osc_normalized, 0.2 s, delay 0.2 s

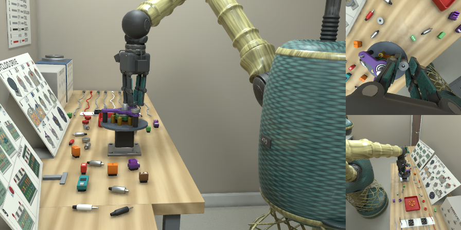R 556 -220 154, 1 -1 -100, -92 -39 -1, 23. Camera 668 894 375, -21 -95 -23, -98 20 5

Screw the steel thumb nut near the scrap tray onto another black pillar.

[-0.002, -0.003, 0.002, 0.006, -0.001, -0.195, 0.72]
